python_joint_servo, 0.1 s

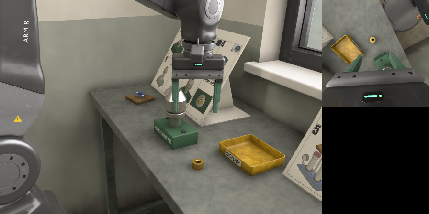R joints -4 20 93 0 67 -47, 478 -40 148, 0 0 -100, -78 63 0, 80. Torso joints 380. Base. Camera 28 -523 425, 54 74 -39, 81 -59 0
arm.servo_j([-0.062, 0.358, 1.621, -0.004, 1.165, -0.827])
arm.gripper.move(0.080)
torso.move(0.380)
base.move(0.000, 0.000, 0.000)

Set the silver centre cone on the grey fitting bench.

arm.servo_j([-0.114, 0.334, 1.556, -0.002, 1.257, -0.775])
